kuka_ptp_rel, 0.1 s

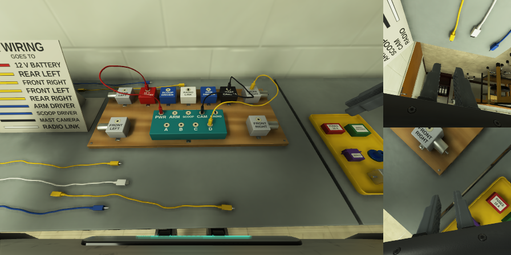R joints 88 93 -76 111 -75 87 143, 363 -395 201, 16 26 -95, 84 -54 0, 21. L joints 85 99 -94 109 45 -91 -77, 306 632 147, 0 70 -72, -100 0 1, 21. Torso joints 445. Base. Head 0 53. Camera 114 0 449, 60 0 -80, 0 -100 0

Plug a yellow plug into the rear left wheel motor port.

R: PTP_REL {A1 0.04, A2 -0.07, A3 0.01, A4 -0.06, A5 0.00, A6 0.06, A7 0.02}
L: PTP_REL {A1 -3.10, A2 -1.30, A3 -2.22, A4 -1.85, A5 -3.93, A6 2.50, A7 4.18}
